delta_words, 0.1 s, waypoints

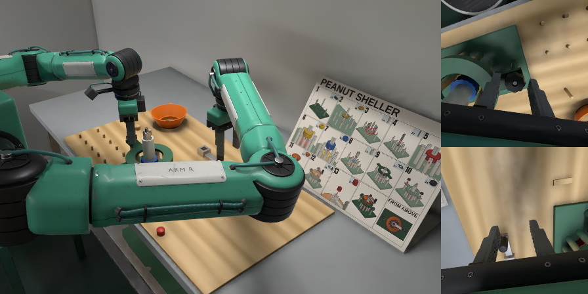R 27 592 915, 0 100 0, -76 0 -65, 45. L -243 601 986, -1 100 -1, -19 0 98, 42. Camera 723, 1 54 84, 100 -1 0

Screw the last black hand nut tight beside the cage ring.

R away 1 L up 1 ccw 16
